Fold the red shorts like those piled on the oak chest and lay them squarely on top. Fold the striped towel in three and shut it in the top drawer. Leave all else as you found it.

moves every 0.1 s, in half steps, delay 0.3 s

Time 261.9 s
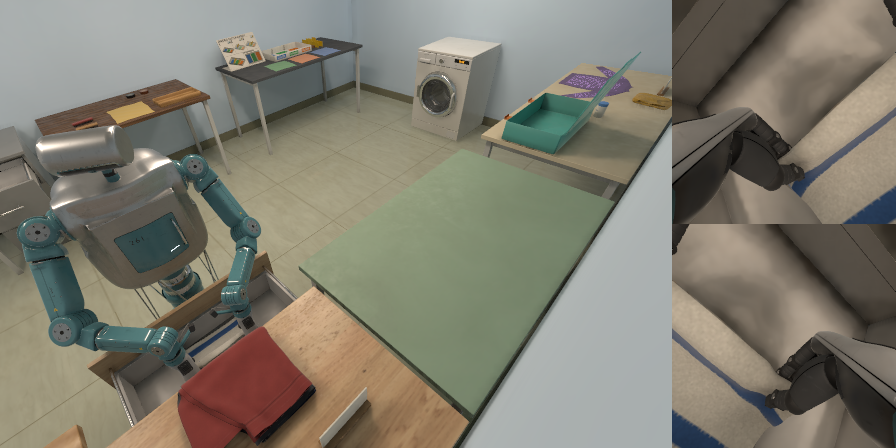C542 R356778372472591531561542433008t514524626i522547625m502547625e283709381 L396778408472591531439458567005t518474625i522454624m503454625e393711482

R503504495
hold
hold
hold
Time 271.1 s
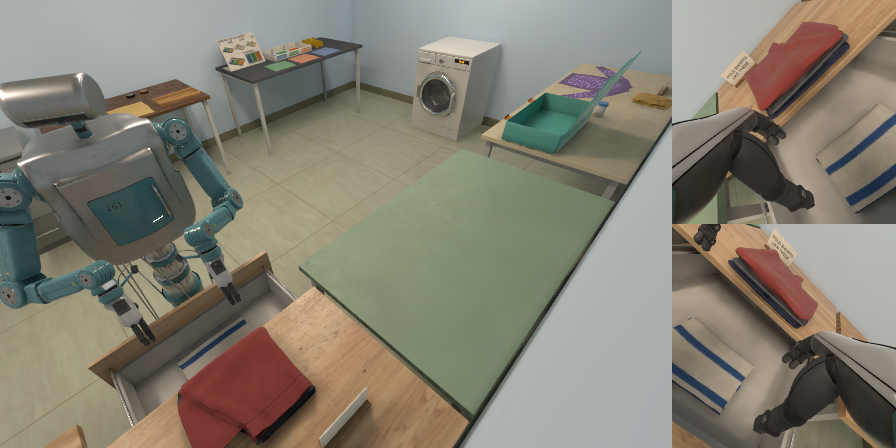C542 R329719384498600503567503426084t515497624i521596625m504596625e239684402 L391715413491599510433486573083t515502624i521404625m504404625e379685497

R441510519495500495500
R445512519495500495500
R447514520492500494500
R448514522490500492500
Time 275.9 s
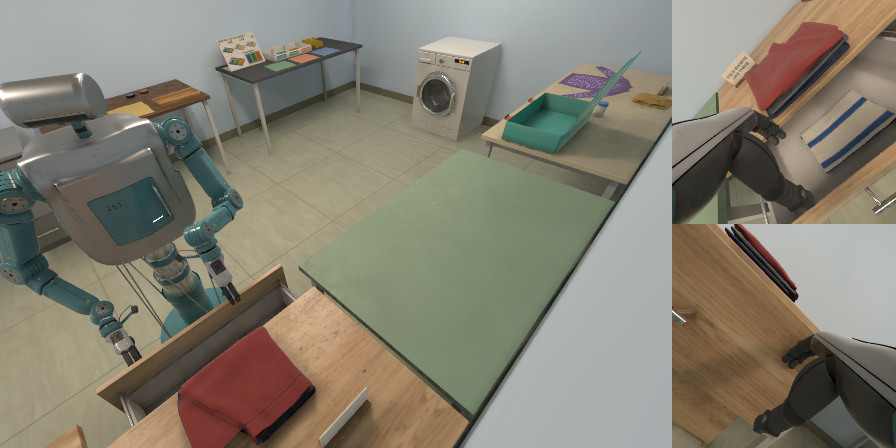C542 R311763375530590467560456434083t515497624i521596625m505596626e228687424 L391715413491599510433487573083t515502624i521404625m504404625e379685496

R534498460
R534498460m498506499
R534498460498500500500
R534498460
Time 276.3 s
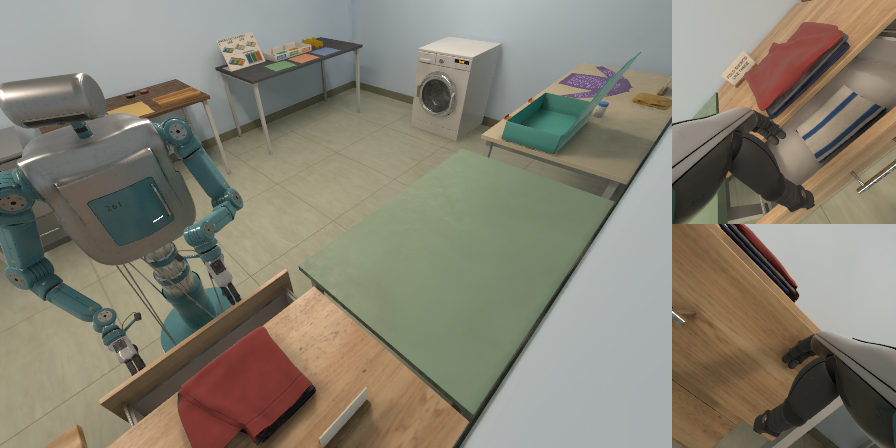C542 R317763367531589467560455434083t515497624i521596625m505595625e234689420 L391715413491599510433487573083t515502624i521404625m504404625e379685496

R534498460
R532498458
R532498460500502498500
R530498462m499506500
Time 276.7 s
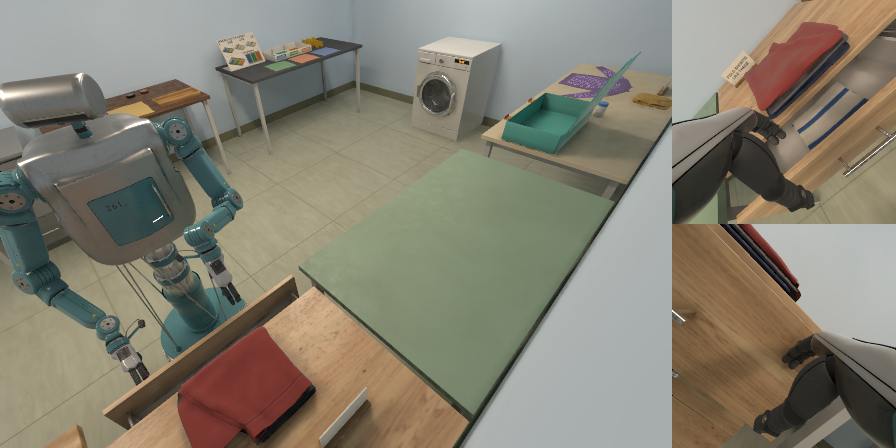C542 R324763360531589466561455435083t515497624i521596625m504595625e242690416 L391715413491599510433487573083t515502624i521404625m504404625e379685496

R529498463
R527498467
R524498470
R521498475
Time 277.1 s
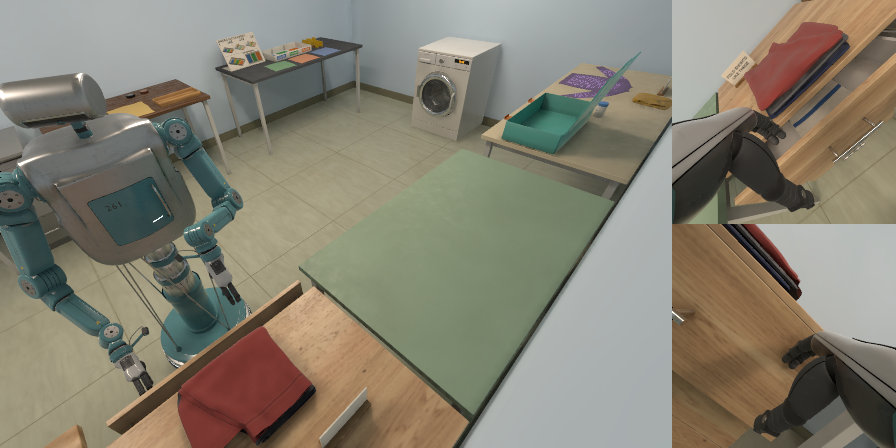C542 R330763353531589466560454435084t515497624i521596625m504596625e249690412 L391715413491599510433487573083t515502624i521404625m504404625e379685496

R518498478m499504499
R516498480
R514498482
R513498483
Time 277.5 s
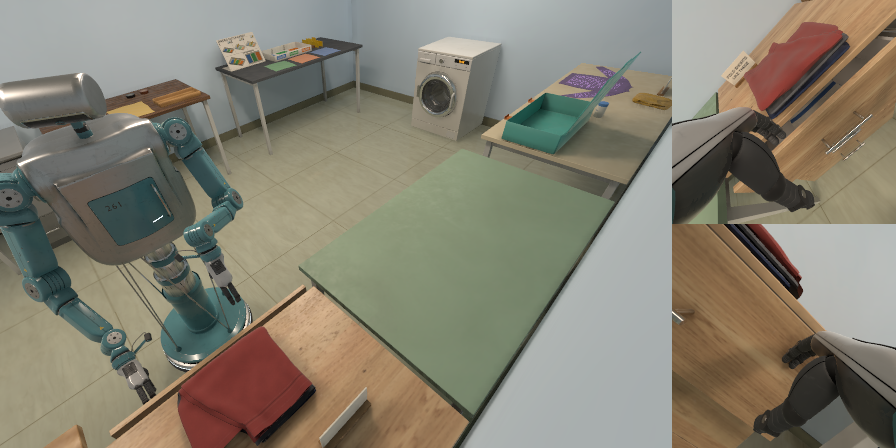C542 R335763348531589466560454434084t515497624i521596625m504597626e255690408 L391715413491599510433487573083t515502624i521404625m504404625e379685496

R509498486
hold
R503500493m500504499
hold
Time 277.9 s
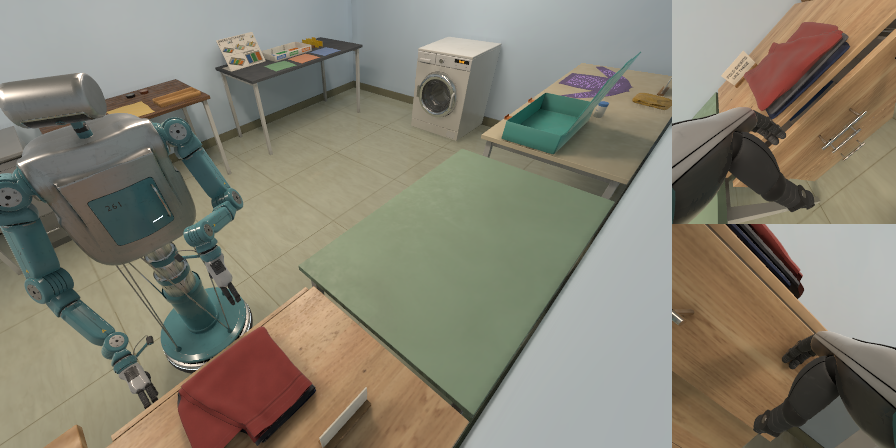C542 R338763345531589466560454434084t515497624i521596625m504596625e258689407 L391715413491599510433486573083t515502624i521404625m504404625e379685496

hold
R501500496500500500500
R505500493m500504500
R508500490
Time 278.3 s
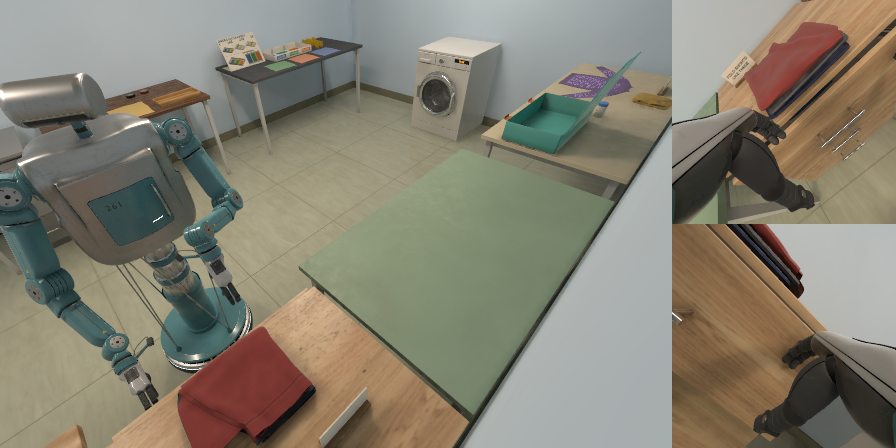C542 R338763344531589466560454434084t515497624i521596625m504596625e259689406 L391715413491599510433487573083t515502624i521404625m504404625e379685496

R510500488
R510500488
R510500488
R508500490
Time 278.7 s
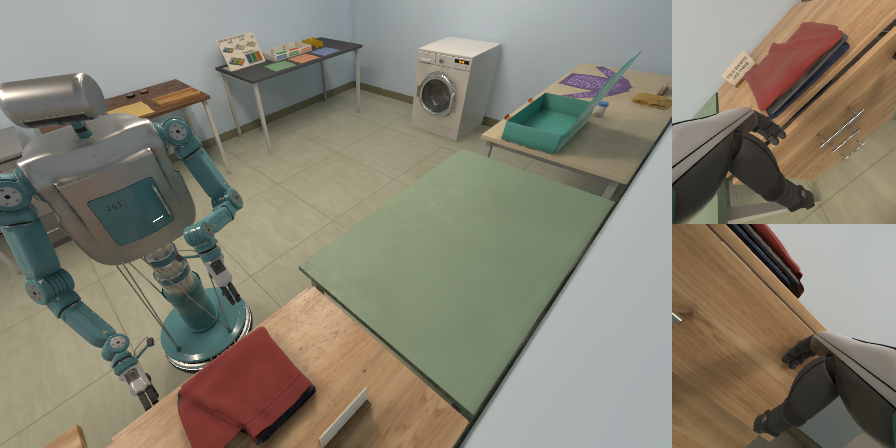C542 R339763344531588465560453435084t515497624i521596625m504596625e260688405 L391715413491599510433487573083t515502624i521404625m504404625e379685496

R508500490m499504500
R510500488
R510498488
R510498488
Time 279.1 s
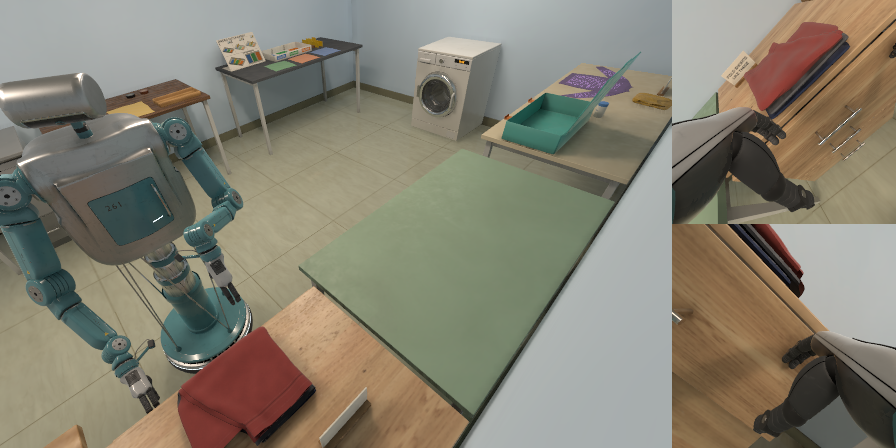C542 R340763342531588465560453435084t515497624i521596625m504596625e262688404 L391715413491599510433486573083t515502624i521404625m504404625e379685496

R508500490
R506500490
R506500490
R506500490
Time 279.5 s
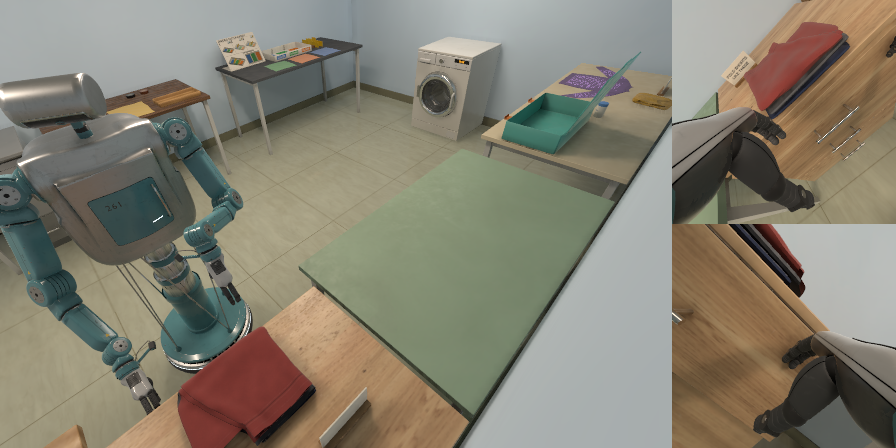C542 R342763340531589466560453435084t515497624i521596625m504596626e265687402 L391715413491599510433486573083t515502624i521404625m504404625e379685496

R506500490m500503500
R505500493
R505500495m500498500
R505500495m500497500
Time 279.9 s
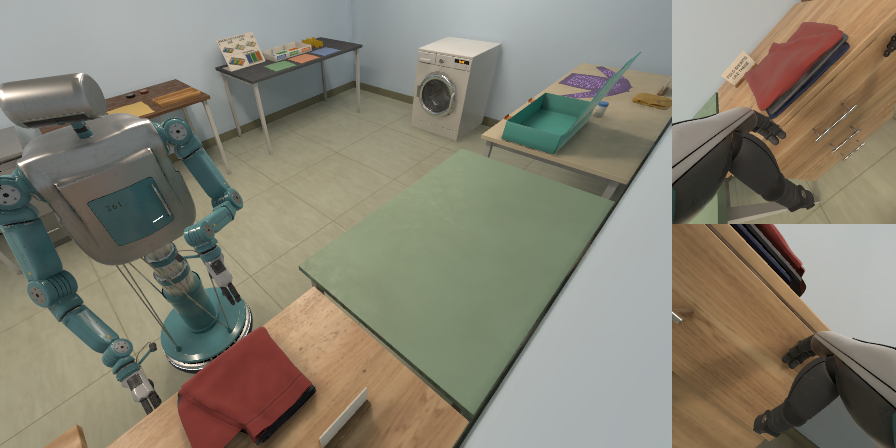C542 R343763339531588466560453435085t515497624i521596625m504598625e267686401 L391715413491599510433486573083t515502624i521404625m504404625e379685496

R505500495m500497500
R503500495
R505500495
R505500495
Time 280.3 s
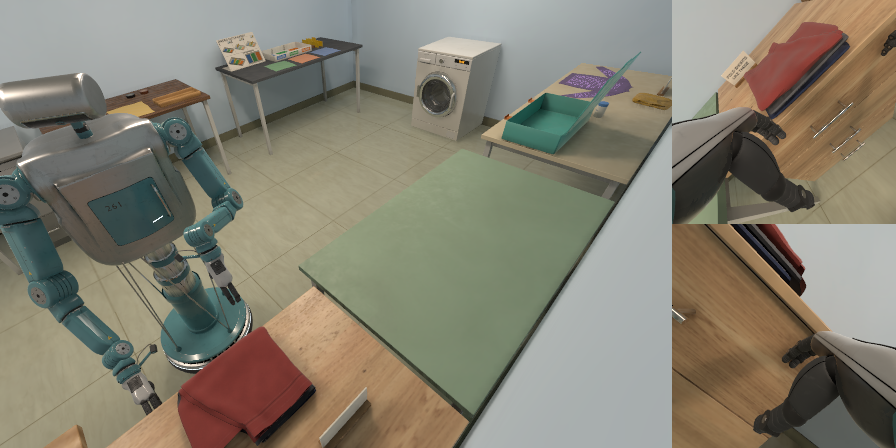C542 R344763337531589466560454435084t515497624i521596625m504597625e269685400 L391715413491599510433486573083t515502624i521404625m504404625e379685496

R505500495
R505502495
R507500494
R507500494
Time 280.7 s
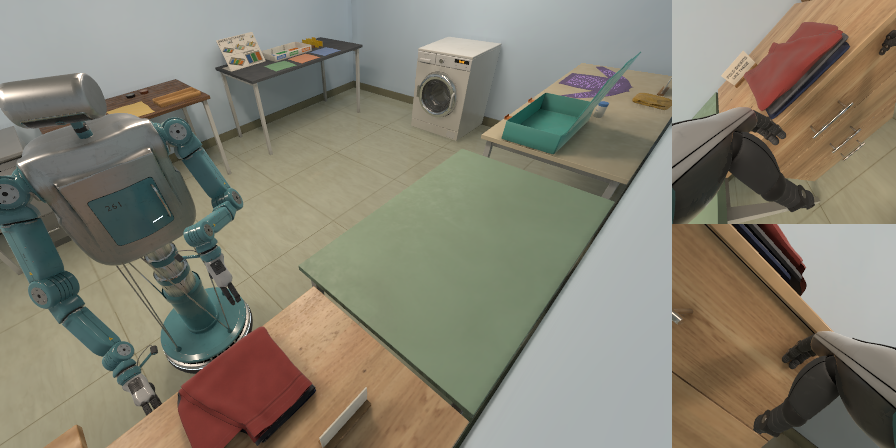C542 R345763336531589466560454434084t515497624i521596625m504596625e270684399 L391715413491599510433486573083t515502624i521404625m504404625e379685496

R506500492
R500502500m501504499
Rm501506499
hold
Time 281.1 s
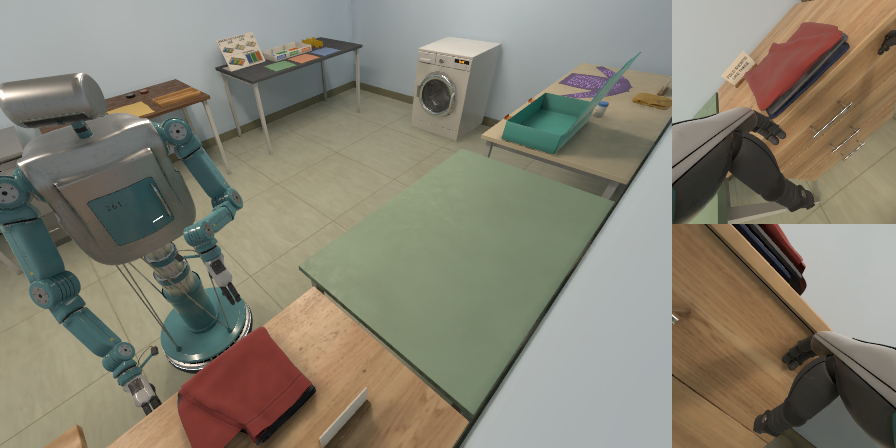C542 R345763336531588465559453435082t515497624i521596625m504592626e272684398 L391715413491599510433487573083t515502624i521404625m504404625e379685496

Rm500505500
Rm500505500
Rm500505500
R498498509502500502500m500505500
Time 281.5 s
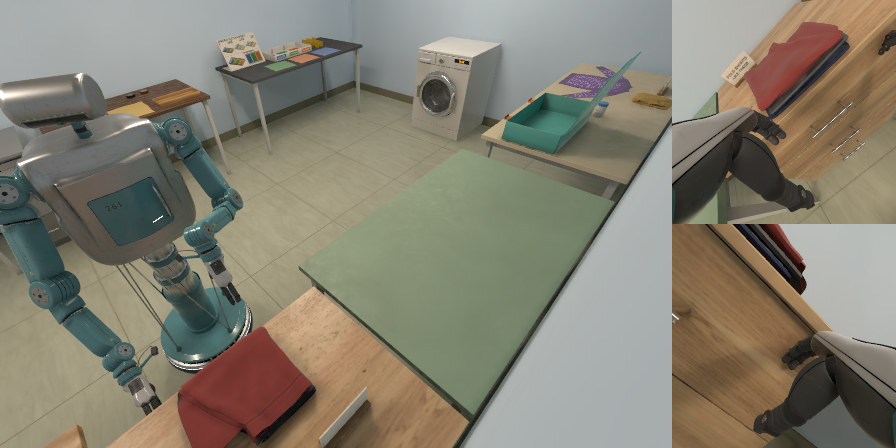C542 R345763336531588465559453434083t515497624i521596625m504594625e271684398 L391715413491599510433486573083t515502624i521404625m504404625e379685496

R486498522505500505500m500505500
R472496531506500507500m500502500
R468492532505498505500m500498500
R472484529505498505500m500497500
R476478532508500508500
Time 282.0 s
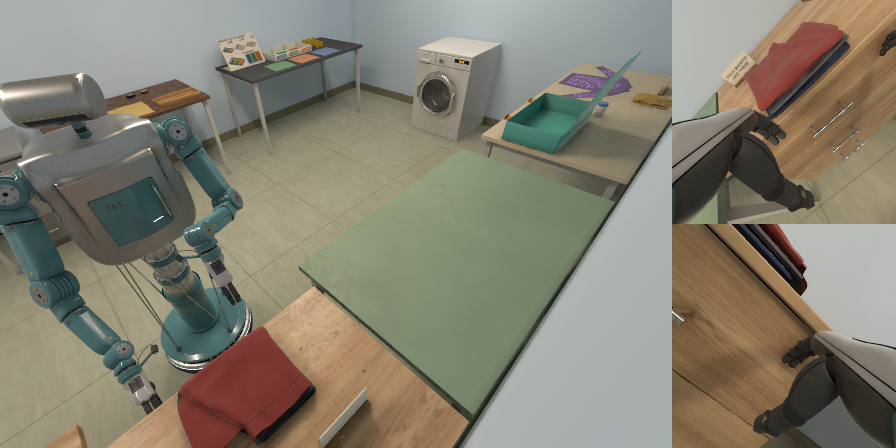C542 R343763339529590468560456433085t515497624i521596625m504599625e265688404 L391715413491599510433486573083t515502624i521404625m504404625e379685496

R479476542511500512500
R478474546513500511500m500499500
R479474544513500511500
R481474541513500511500
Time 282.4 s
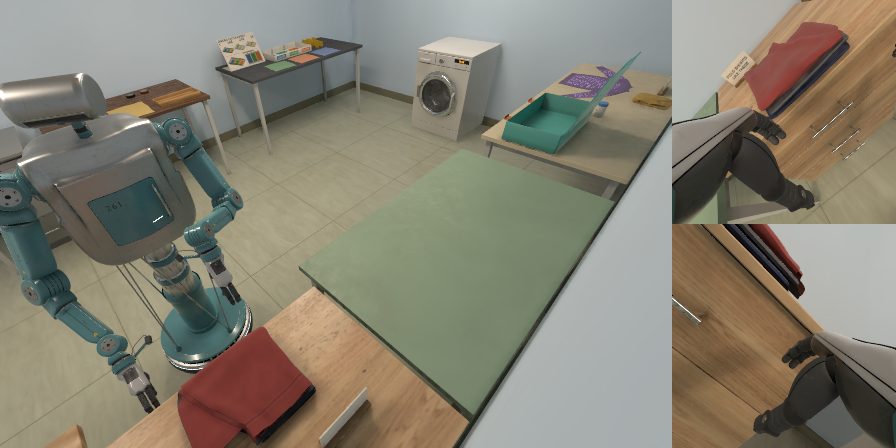C542 R337759346525593472562463431084t515497624i521596625m504597625e251687402 L391715413491599510433486573083t515502624i521404625m504404625e379685496

R484468538512500510500
R491458533512498510500
R496452526510498510500
R497448523510500510500
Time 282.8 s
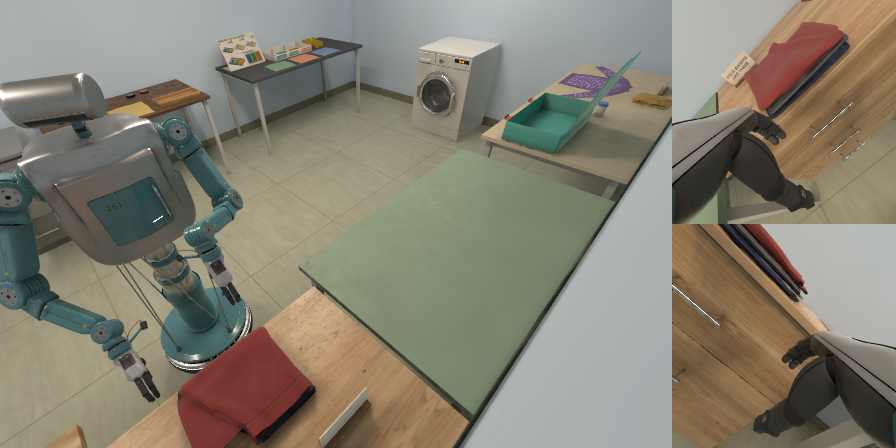C542 R333753356517597481565474428084t515497624i521596625m504596625e242683398 L391715413491599510433486573083t515502624i521404625m504404625e379685496

R497448523510500508500
R497448525510500508500
R495450524510500510500e497482476
R495450524510500510500e499482478
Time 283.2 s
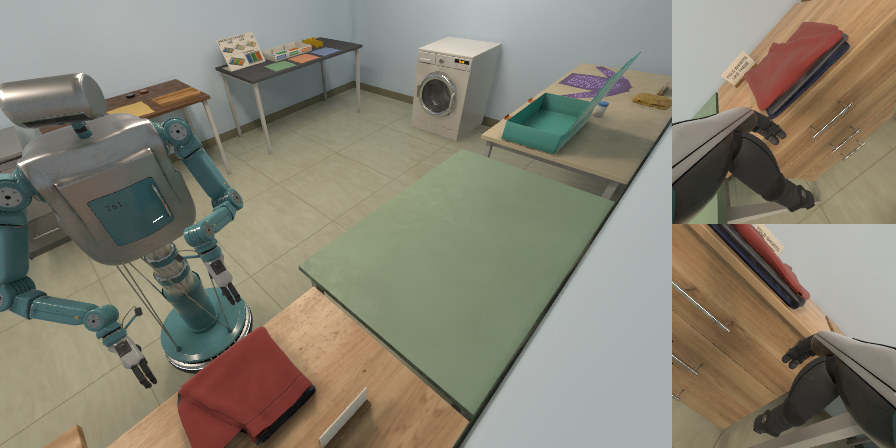C542 R331742362510599489567485427084t515497624i521596625m504596625e239679393 L391715413491599510433486573083t515502624i521404625m504404625e379685496

R497450523510500508500e502486481
R497450523510500508500
R498460517508500508500
R498482509
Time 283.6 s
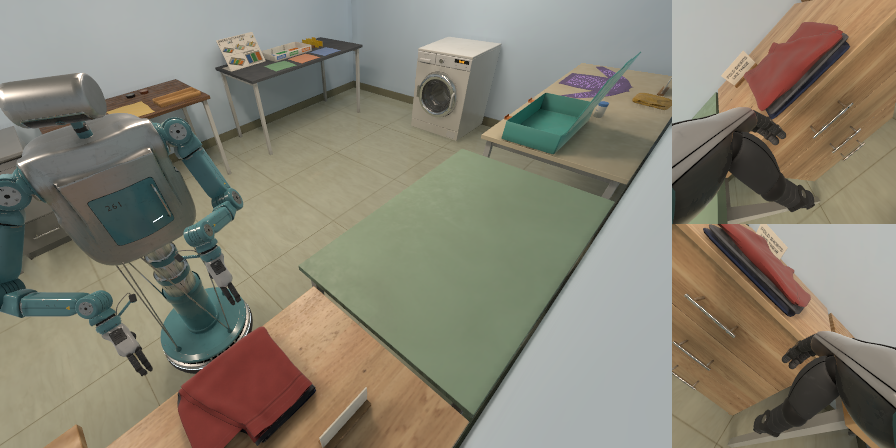C542 R330732368504600496567494426084t515497624i521596625m504596625e238676389 L391715413491599510433486573083t515502624i521404625m504404625e379685496

R500496502
hold
hold
hold
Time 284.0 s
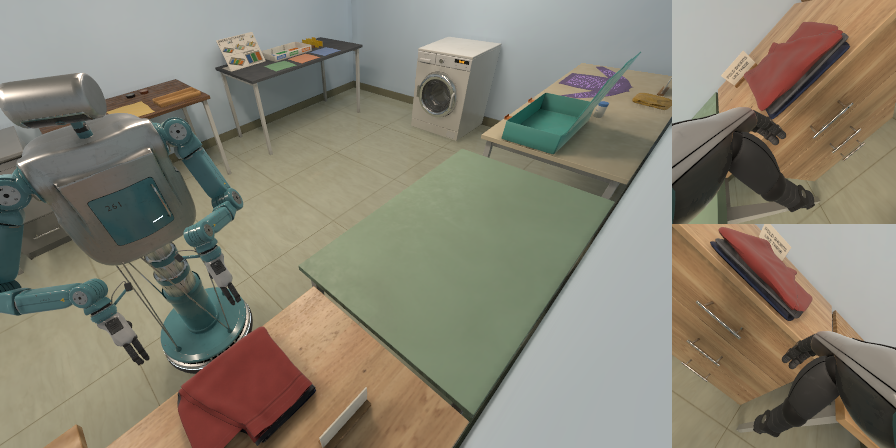C542 R329725371500600500568501426084t515497624i521596625m504596625e239675387 L391715413491599510433486573083t515502624i521404625m504404625e379685496

hold
hold
hold
hold
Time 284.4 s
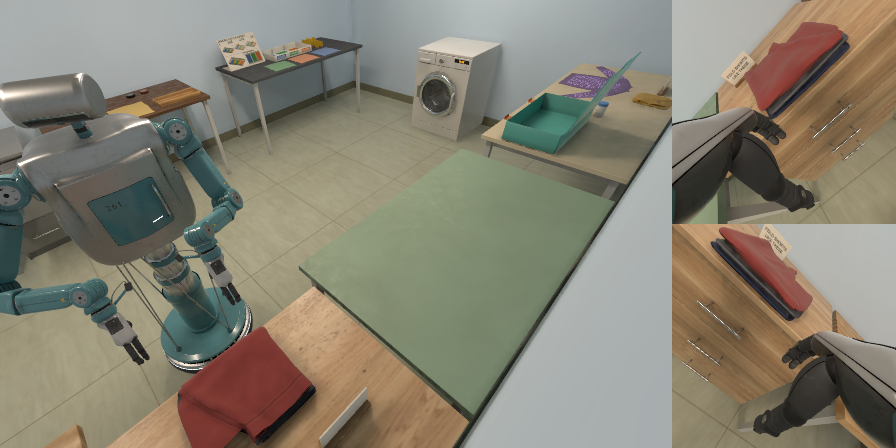C542 R329725371500600501568501426084t515497624i521596625m504596625e239675387 L391715413491599510433486573083t515502624i521404625m504404625e379685496

hold
hold
hold
hold
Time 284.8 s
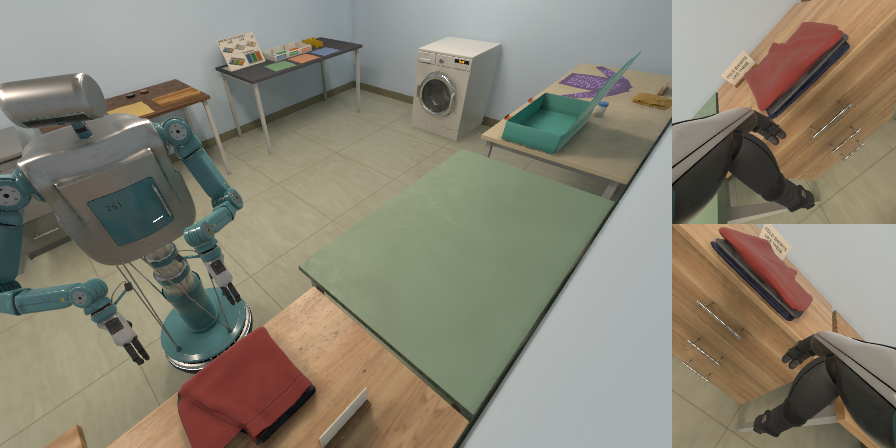C542 R329725371500600500568501426084t515497624i521596625m504596625e239675387 L391715413491599510433486573083t515502624i521404625m504404625e379685496

done
